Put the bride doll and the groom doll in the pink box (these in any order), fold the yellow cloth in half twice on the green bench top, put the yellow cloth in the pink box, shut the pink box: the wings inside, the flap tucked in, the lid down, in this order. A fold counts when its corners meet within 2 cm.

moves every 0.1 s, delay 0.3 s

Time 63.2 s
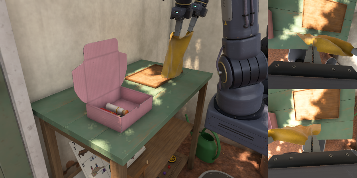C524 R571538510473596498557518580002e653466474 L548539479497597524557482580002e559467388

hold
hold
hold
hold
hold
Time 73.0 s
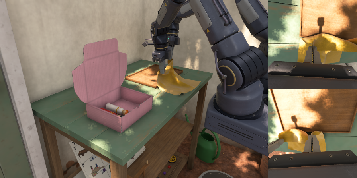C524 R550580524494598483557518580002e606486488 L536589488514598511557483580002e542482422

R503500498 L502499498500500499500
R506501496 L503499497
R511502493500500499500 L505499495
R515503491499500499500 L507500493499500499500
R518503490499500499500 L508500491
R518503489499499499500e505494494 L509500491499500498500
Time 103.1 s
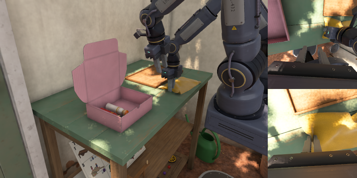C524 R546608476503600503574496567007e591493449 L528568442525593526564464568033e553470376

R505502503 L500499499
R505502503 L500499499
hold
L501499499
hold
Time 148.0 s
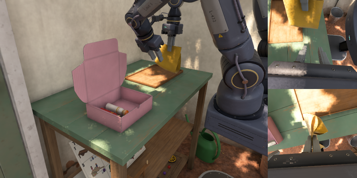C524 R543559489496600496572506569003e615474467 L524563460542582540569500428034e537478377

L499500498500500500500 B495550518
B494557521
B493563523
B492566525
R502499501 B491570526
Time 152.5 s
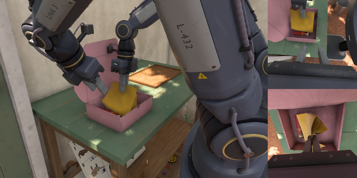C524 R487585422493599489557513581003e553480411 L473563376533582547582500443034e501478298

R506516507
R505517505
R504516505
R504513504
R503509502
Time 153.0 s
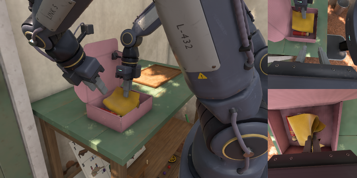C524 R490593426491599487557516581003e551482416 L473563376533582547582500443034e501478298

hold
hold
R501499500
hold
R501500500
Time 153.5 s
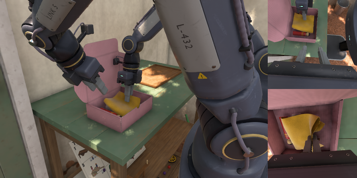C524 R491598428491599487557516581003e549484418 L473563376533582547582500442034e501478298

R502505501
R502510502
R503512502
R503511502501500499500
R502509502502500499500
R501508502502500499514
R502505501502500499507
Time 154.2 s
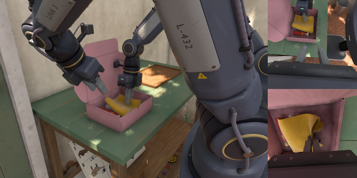C524 R492603428491599488557515581003e546486419 L473563376533582547582500443034e501478298

R502503501502500499515
R502501502503500498500
R503500503504500497507
R504498504504500497500
R505498504504500498500
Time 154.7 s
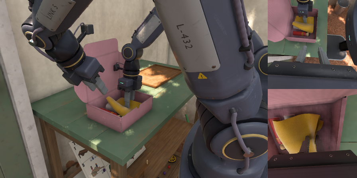C524 R492606429493599491557511581017e544487418 L473563376533582547582500442034e501478298

R504498505504500498500
R504498505504500497500
R503497503503500498500
hold
hold
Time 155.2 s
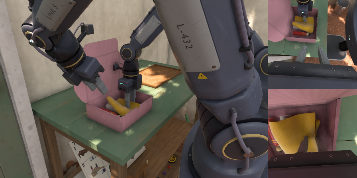C524 R494605431498600498558503582024e543488413 L473563376533582547582500442034e501478298

hold
R501500500
hold
R501500499
R501500499
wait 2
R502497501
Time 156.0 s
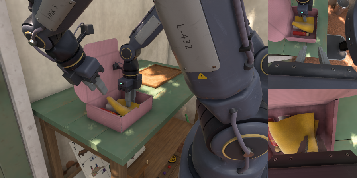C524 R494605431500600500558500582024e543488412 L473563376533582547582500442034e501478298

R502493502501500499500
R502489502e503496492
R502486501
R502481501
R501477501499500501500
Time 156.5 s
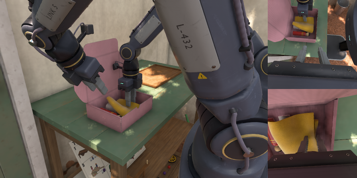C524 R494604432500600500558500582024e543487411 L473563376533582547582500442034e501478298

R501473501
R502473501
R502475500
R502480500
R502488500
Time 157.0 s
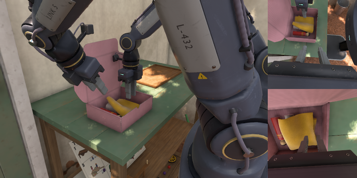C524 R495594432500600500558500582024e548482410 L473563376533582547582500442034e501478298

hold
hold
hold
R501500500
hold
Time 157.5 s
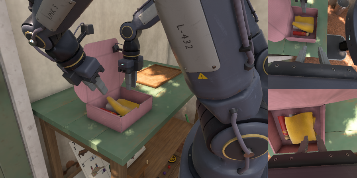C524 R495585432500600500558500582024e553479409 L473563376533582547582500442034e501478298

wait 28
R502501500500492500500
R503503499500484500500
R504504498500480500500
R504504498500480500500
R503504498500481501500
R503505499500481501500
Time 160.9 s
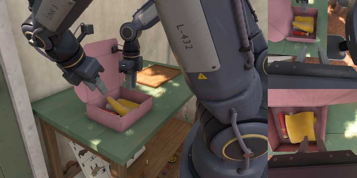C524 R495586432500600500548500587024e553479410 L473563376533582547582500443034e501478298

R503506499500480500500
R502506499500480500505
R502506499500480500500
R502506499500480500510
R502506500500480500500
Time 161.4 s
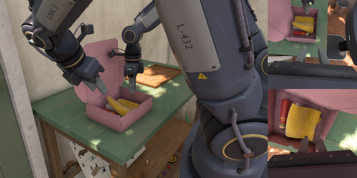C524 R496589431500600500512500599024e554480415 L473563376533582547582500443034e501478298

R501506500500480500513
R501506501500480500500
R500507500500481500505
R500507501500481500500
R500507501500481500505
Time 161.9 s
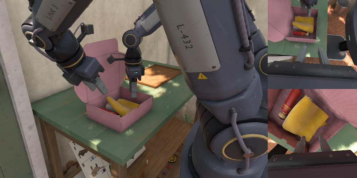C524 R496593431500600500479500598040e553481419 L473563376533582547582500443034e501478298

R500507502500480501500
R499507501500480501505
R499507501500480500500
R499507502500480500505
R499508502500480500500
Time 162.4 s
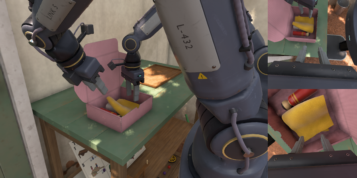C524 R496597431500600500443500582055e552484424 L473563376533582547582500443034e501478298

R499508502500482500500e494506505
R500510501500489500500
R501511501500496500500
R502511501
R502509500
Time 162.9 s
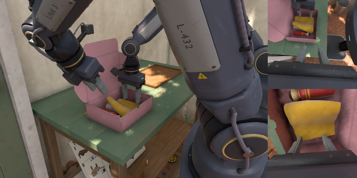C524 R495601432500600500421500561060e550486427 L473563376533582547582500443034e501478298

R502507500
R501506501
hold
R501501500
R501497499
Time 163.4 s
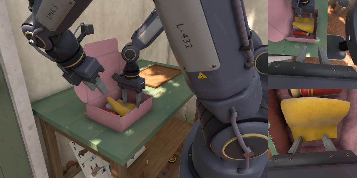C524 R495606432500600500418501558060e547489428 L473563376533582547582500442034e501477298

R501494499
R501486500
R501478500500500501497
R502469500499500501503
R503462500498500501495
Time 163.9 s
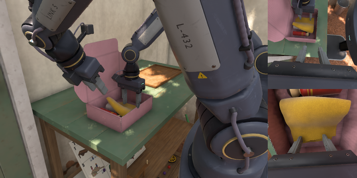C524 R495606432501600500418501558060e547489428 L473563376533582547582500442034e501477298

R505459503496500502500
R506463504495500503500
R505477504
R502490501
R501499500500500500500
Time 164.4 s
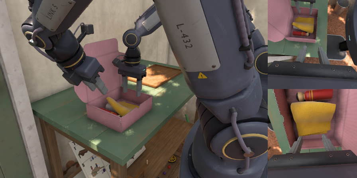C524 R496590432498600497418500558063e557482429 L473563376533582547582500442034e501477298

hold
hold
hold
R503495503498500502503 L499498501500500500503
R505489506497500503496 L495497503
R508479512494500504500 L489494507
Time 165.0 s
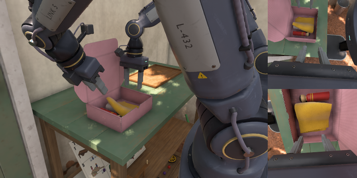C524 R497584433496600494418501558055e562479430 L473563376533582547582500442034e501478298

R510471515491500506491 L484492510500500500497
R511467520490500508500 L479490513
R512468522489500508494 L477489514
R511469524488500508500 L476489515
R510470526487500509495 L476489515500500501493
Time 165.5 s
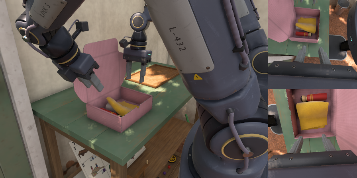C524 R499577438491599486419500558050e570477434 L468561379533582547582500442037e497479299

R507472528487500509500 L476490517
R502475529488500508494 L478491518
R493478530489499507500 L478493519
R485480530491500506500 L479495521
R477485525493500505500 L481497520
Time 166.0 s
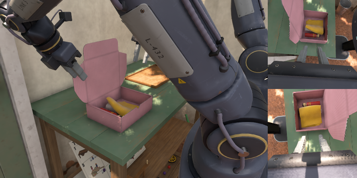C524 R504561451476591466419500558039e584477442 L455555387533582546582500442030e489484305

R474490519496500504500 L484498517
R477495511498500502500 L489498512
R484498505499500500503e482510503 L493498508
R492499501500500500500
hold
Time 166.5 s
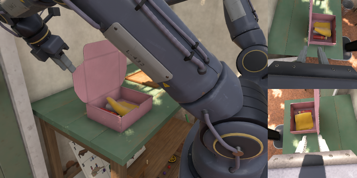C524 R495552465468582453418500557033e579484450 L445553397533582546582500442030e480491314

hold
R501500500500500500503
R501500500500500500494
hold
hold
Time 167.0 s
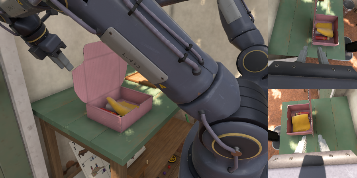C524 R491552466467582453418500557036e574486451 L443553399533582547582500442030e479492316

hold
hold
hold
R501498499 L500499499
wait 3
R499504497501500500492 L504504503499500500492
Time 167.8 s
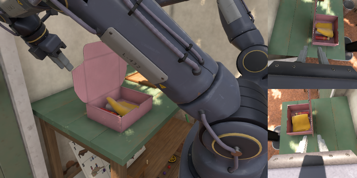C524 R491552466467582453418501557030e574487451 L443553399533582547582500442030e479492316

R497509494502500499485 L507509506498500501485
R495514491504500498500 L509513509497500503500
R494515489505500496490 L508514510496500504479
R494516489505500496500 L508516510495500504500
R494516490505500497500 L508516509495500504500
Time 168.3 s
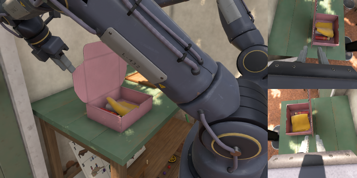C524 R490554465468583454418500557015e574486451 L444556401532583545582500442025e479493317

R496514492504500498500 L507514507496500503500
R497511493503501498500 L506511505497500502500
R499507496502502498500 L503508502498499501500
R500504497501503499503 L502504501499497501503
R500501499501506500503 L501501500499493501503
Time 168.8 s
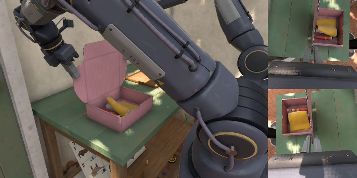C524 R487562460473588461418500557009e569486448 L447564405527588538582500442008e479492322

R501499499501510500503 L502499499500490501503
R502499499500512500496 L502499499500487500503
R503499498500514500500 L502498498500486500497
R504499497500516500500 L504499498500485500500
R505499496500517501505 L505499497500484500500
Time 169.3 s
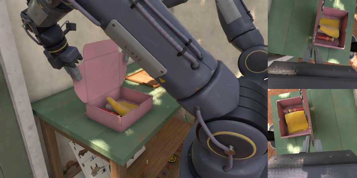C524 R486564459470589466425501566012e570485447 L448565406522589539587500451012e480491323

R505499496500517501490 L506499497501483500504
R504499496500516500500 L506499497500483500500
R503499495500517500507 L505499498500483500490
R504499495500517500500 L506499498500483500500
R505499496500517500500 L505499498500483500507
